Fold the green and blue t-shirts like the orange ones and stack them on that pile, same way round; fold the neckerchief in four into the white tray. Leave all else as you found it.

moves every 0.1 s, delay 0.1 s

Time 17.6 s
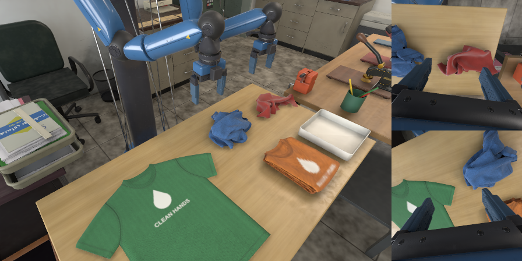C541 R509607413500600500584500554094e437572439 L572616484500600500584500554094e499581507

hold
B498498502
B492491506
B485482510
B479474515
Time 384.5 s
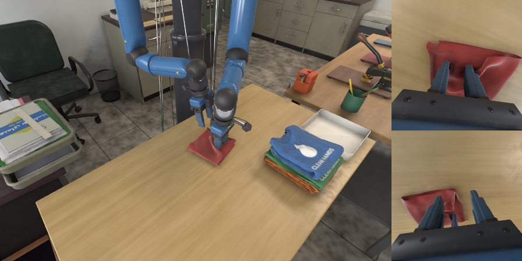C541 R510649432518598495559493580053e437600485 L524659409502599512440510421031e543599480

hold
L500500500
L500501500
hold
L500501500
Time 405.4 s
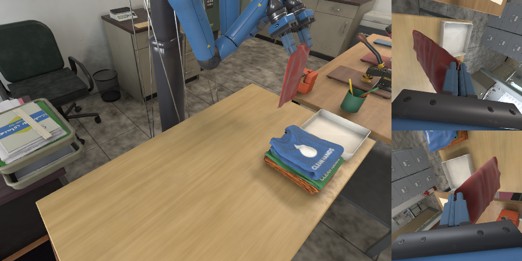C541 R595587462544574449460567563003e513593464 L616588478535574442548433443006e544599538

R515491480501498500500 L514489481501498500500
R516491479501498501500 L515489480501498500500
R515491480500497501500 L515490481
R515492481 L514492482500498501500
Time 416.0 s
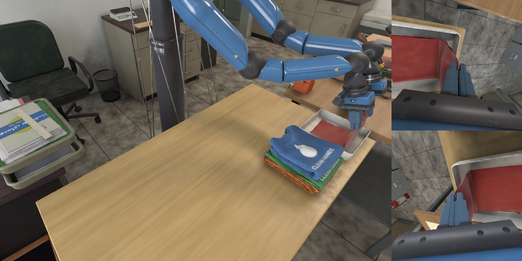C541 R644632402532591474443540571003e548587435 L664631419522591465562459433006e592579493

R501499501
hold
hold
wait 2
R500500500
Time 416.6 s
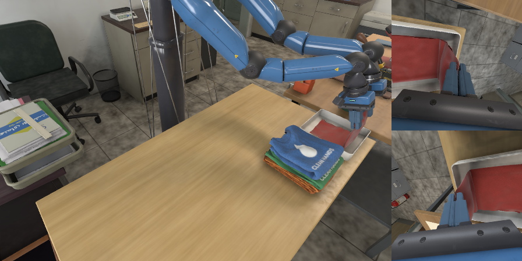C541 R644632402532591474443540571003e548587435 L664631419522591465562459433006e591579493

hold
hold
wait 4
R497502503 L498502503501500501500
R494505506501499501500 L495505506502500501500
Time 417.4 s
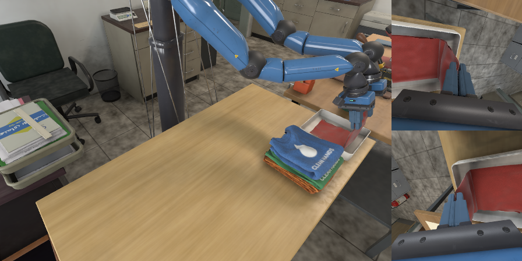C541 R645632402532591474443540571003e548587435 L664631419522591465562459433006e591579493

R492508509503499502500 L492507509503501502500
R490509512503500503500 L489509511503501503500
R488510514503500503500 L488510514503500503500
R487510515504500503500 L487511515503500503500
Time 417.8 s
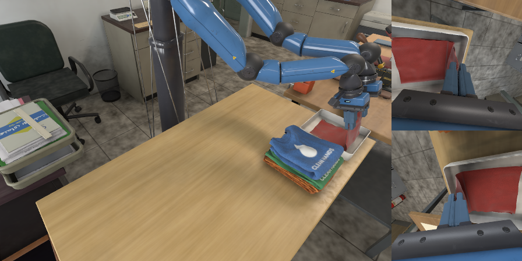C541 R641635406529593477441537572003e546589436 L661635423519593468563464431006e590581495

R486511515504499503500 L487510515503500503500
R487512514503499503500 L487512515504500503500
R487514513503500503500 L488513514503500502500
R489514512503500503500 L489514512503501502500
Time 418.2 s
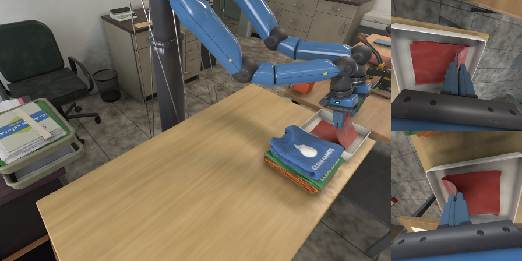C541 R635640413525595482439530573003e542593438 L655640430515595473564470430006e587587498

R491515511503500503500 L491515510503501502500
R492515510502500502500 L492516509502500502500
R493515508502500501500 L492516508502500502500
R494514506502499501500 L494513507
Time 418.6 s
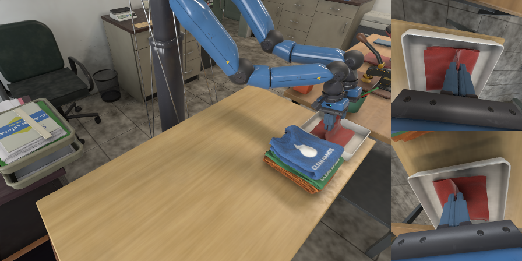C541 R631647418522597486438525575003e540596440 L651647435512597477565475428006e584591501

R495512505 L495512505501500501500
R496511504501500501500 L496511504501500501500
R497508503 L497508503
R498505502 L499506502
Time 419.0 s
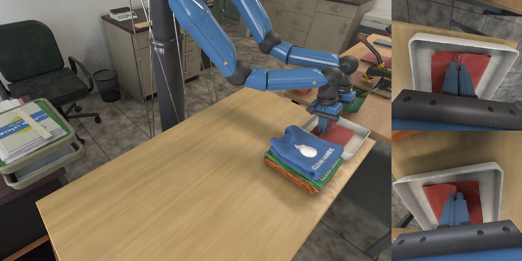C541 R629653420521597488438523575003e538597440 L649652437510597479565477427006e583593502

R499503501
hold
L499499500
hold
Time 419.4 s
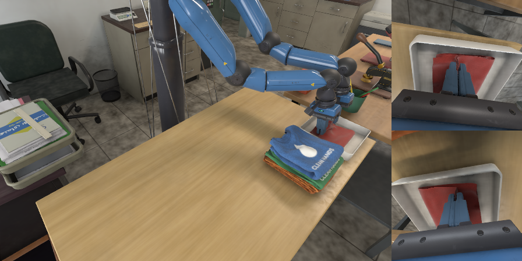C541 R629654421520597488438523575003e538598440 L649654438510597479565477427006e582593502

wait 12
R500501500 L500501500
R500503500 L500503500500500501500
R500504500 L500504500501500501500
R500505500501500501500 L501505499
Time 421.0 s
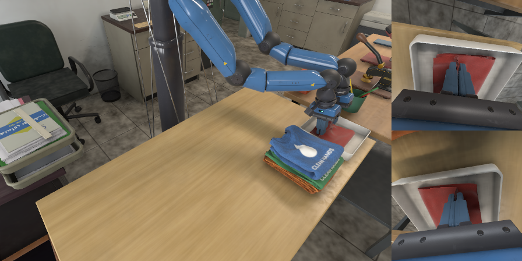C541 R629655420520597488438522575003e538597440 L648655438510597479565478427006e582593502

R501505499 L501505499
R501504499 L500505500
R500503500 L500503500
R500502500 L500502500
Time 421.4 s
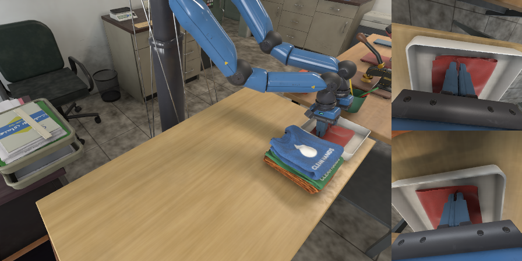C541 R629657420520597489437521575003e539597440 L649657437509597480565479427006e583592502

L500502500501500501500
L500501500
L500500500500500500500
hold
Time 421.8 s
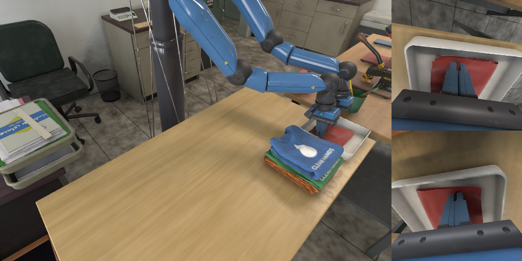C541 R629658420520597489437521575003e539597440 L649658437508598480565480427006e584591501

R499500500
hold
hold
hold
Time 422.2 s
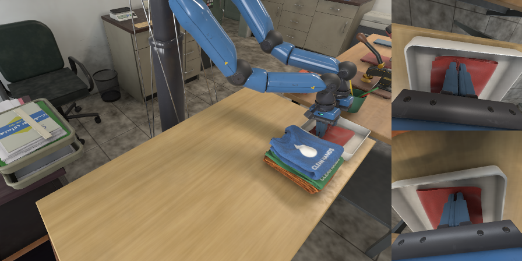C541 R629658420520597489437521575003e539597440 L649657437509598480565479427006e584591501

hold
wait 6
R498500502502500502500 L498500502501500501500
R496500505503499503500 L496500504502500502500
R496500505503499502500 L495500505503500502500
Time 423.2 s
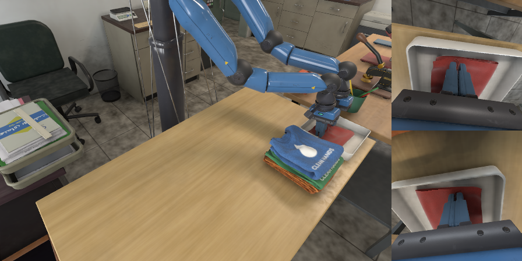C541 R628658421518598490437519575003e539596440 L648658438508598481565481427006e584591501

R496500505502500502514 L495500505503500502508
R496500504501500502511 L497500504
R497500503501500501500 L498500503501500501509
R498500502501500501500 L498500502501500501500
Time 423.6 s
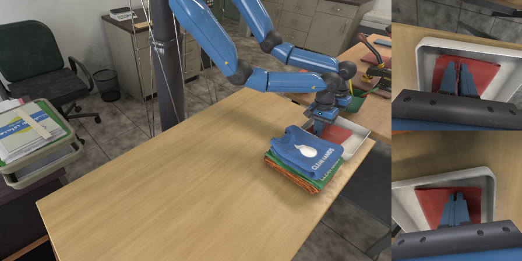C541 R627658423516599493436515575009e539596440 L647658440505599484566484426015e583592501

R499499502501500501500 L498499502501501501500
R498499503502500501500 L497499503502501502500
R496500504503500502503 L496500505502500502500
R495499505503500502500 L496500506502500502500
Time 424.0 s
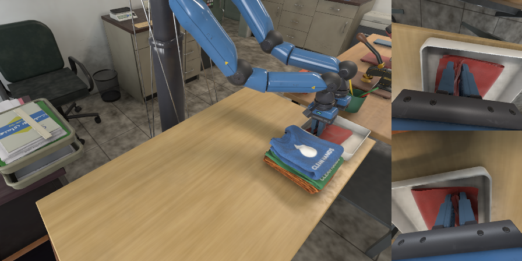C541 R626658424514599495436513576014e539596440 L646658441503599486566488425015e584591501

R495499506502499502500 L495499506503500502503
R494499506502499502500 L495499505503500502500
R495498505503500502500 L495499505502500502500
R497497504502500502500 L496497504502500502500
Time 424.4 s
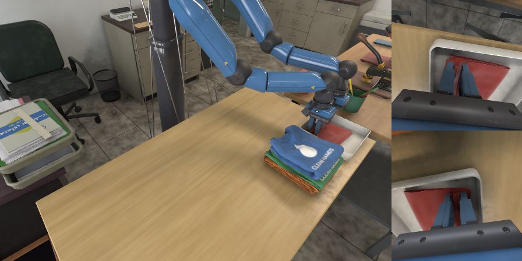C541 R624658426511599499435508576017e538597440 L644657443500600490566492425015e583592501

R498494502 L498493502
R499489501 L499489501
R499485501500500500505 L498486501500500500504
R498482502 L498482502
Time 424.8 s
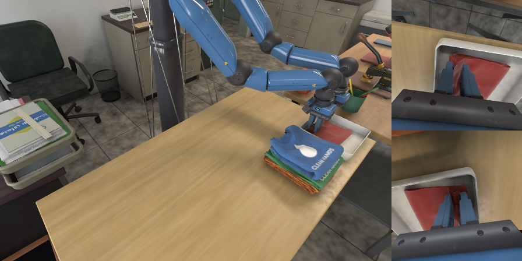C541 R623654427509600500435506576017e538597440 L643654444499600492566494425022e583592502

R498481502499500499511 L498480502499500499506
R498480502 L498479502498500499500
R497480503498500499514 L497480503498500499504
R497484503498500498500 L498484503498500499500
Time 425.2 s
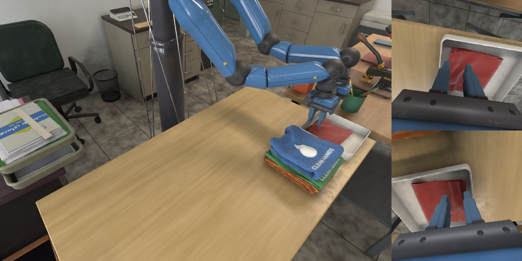C541 R622645428511599499435508576032e538598441 L642645445500599489566492425032e582594503

R498489503 L498488502499500499500
R499493501499501500500 L499494501500500499500
R500497500
R500500500500500500500 L500500500
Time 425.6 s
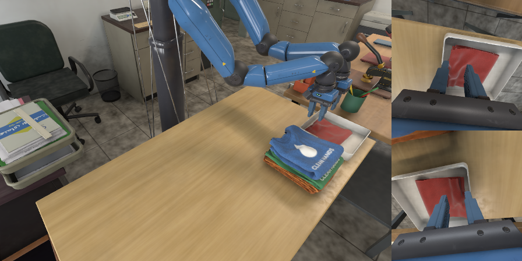C541 R621641429512599497436510576032e537599442 L641641446502599488566490425032e580596504

hold
R500500500
hold
R498496502499500499508 L498496502499500499508
R496490504498500498500 L496490505498500498500
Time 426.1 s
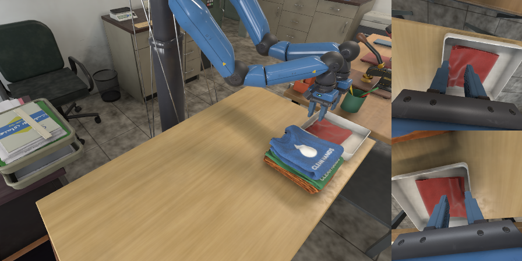C541 R621641429512599497436510576032e537599442 L641641446502599488566490425032e580596504

R491484509497500497523 L492484510496500497523
R486480514495500496500 L488480515495499496500
R483479517494501495526 L485479519495499496513
R480480520494501494500 L482480522494500495500
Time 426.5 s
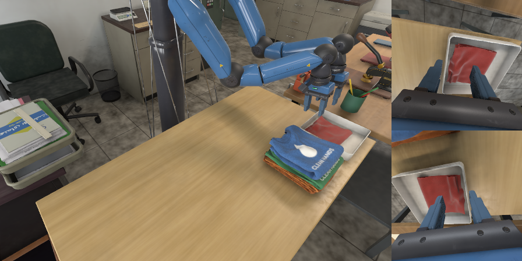C541 R618635433517598492436517575054e532602445 L638635450507598483566483426055e576601509

R477482523494501494512 L480483525493500495512
R474484526494501494500 L477484528493499495500
R472486527494500495510 L475485530493499495510
R471488528495500495500 L474487532494500496500
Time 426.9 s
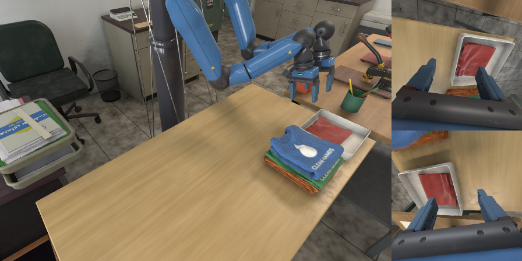C541 R608627443526595482440530574078e522608451 L629626461515595473564470430079e565609520

R474490526496501496505 L477490529495500497505
R478493521496501497500 L481493523496499497500
R486496513497500498500 L488497515
R495499505 L495499506499500500500
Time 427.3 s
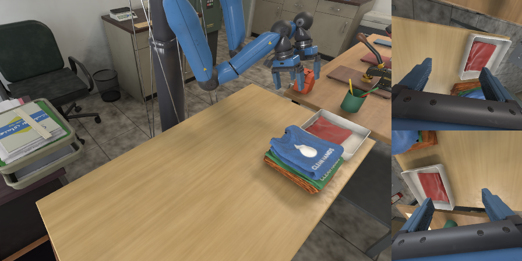C541 R596622454533591475443540572093e512612455 L619621474521591465563460433094e554614531

hold
hold
hold
hold
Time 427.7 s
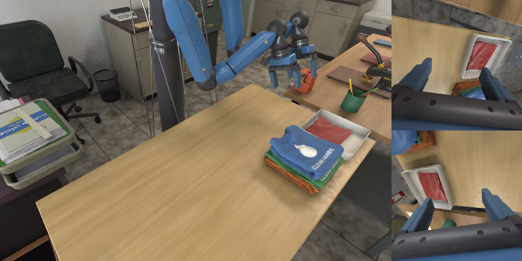C541 R595622455533591475443541571093e510612456 L618621475521591464563460433094e552615532

hold
hold
hold
hold
